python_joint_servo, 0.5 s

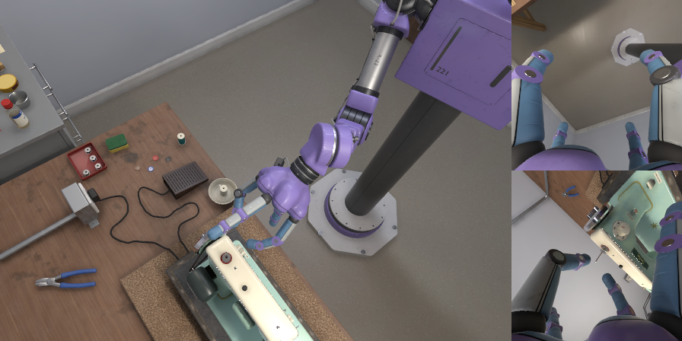R joints 42 -9 95 10 -107 -44, 800 -263 374, 73 -24 -64, 32 95 1, 39, tips 0 -29 179, 141 0 162, 0 30 179, -145 0 159. L joints 24 146 122 -64 105 -105, 329 364 560, 0 0 -100, 0 -100 0, 195, tips 0 110 179, 110 0 179, 0 -110 179, -110 0 179. Camera 1045 -140 1174, -43 -21 -88, -55 83 7
right.servo_j([0.729, -0.165, 1.665, 0.179, -1.860, -0.769])
right.gripper.move(0.039)
right.move_thumb(0.000, -0.029, 0.179)
right.move_index(0.141, 0.000, 0.162)
right.move_middle(0.000, 0.030, 0.179)
right.move_ring(-0.145, 0.000, 0.159)
left.servo_j([0.422, 2.545, 2.136, -1.115, 1.830, -1.841])
left.gripper.move(0.195)
left.move_thumb(0.000, 0.110, 0.179)
left.move_index(0.110, 0.000, 0.179)
left.move_middle(0.000, -0.110, 0.179)
left.move_ring(-0.110, 0.000, 0.179)

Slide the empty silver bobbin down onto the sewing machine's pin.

right.servo_j([0.728, -0.153, 1.797, 0.282, -2.041, -0.726])
right.gripper.move(0.040)
right.move_index(0.146, 0.000, 0.157)
right.move_middle(0.000, 0.031, 0.179)
right.move_ring(-0.146, 0.000, 0.158)
